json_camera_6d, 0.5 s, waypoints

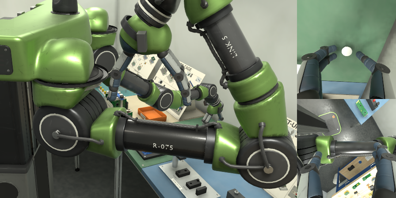R 0 -8 588, 4 88 48, 99 3 -14, 126, tips 0 -73 146, 12 74 147, -12 74 147. L 343 152 1664, -6 91 40, 89 -13 44, 47, tips 0 33 146, 12 -32 146, -12 -31 147. Base. Camera 1661, 6 -91 -40
{"right": {"position": [0.000, -0.008, 0.588], "rotation": [0.139, -0.477, 0.868, 0.989, 0.027, -0.143], "gripper": 0.126, "thumb": [0.000, -0.073, 0.146], "index": [0.012, 0.074, 0.147], "middle": [-0.012, 0.074, 0.147]}, "left": {"position": [0.343, 0.152, 1.664], "rotation": [-0.455, -0.383, 0.804, 0.888, -0.131, 0.440], "gripper": 0.047, "thumb": [0.000, 0.033, 0.146], "index": [0.012, -0.032, 0.146], "middle": [-0.012, -0.031, 0.147]}, "base": [0.000, 0.000, 0.000]}

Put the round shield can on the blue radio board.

{"right": {"position": [-0.001, -0.008, 0.588], "rotation": [0.138, -0.478, 0.867, 0.989, 0.026, -0.143], "gripper": 0.126, "thumb": [0.000, -0.074, 0.146], "index": [0.012, 0.074, 0.147], "middle": [-0.012, 0.074, 0.147]}, "left": {"position": [0.343, 0.162, 1.671], "rotation": [-0.455, -0.383, 0.804, 0.888, -0.130, 0.440], "gripper": 0.029, "thumb": [0.000, 0.023, 0.146], "index": [0.012, -0.023, 0.146], "middle": [-0.012, -0.021, 0.147]}, "base": [0.000, 0.000, 0.000]}
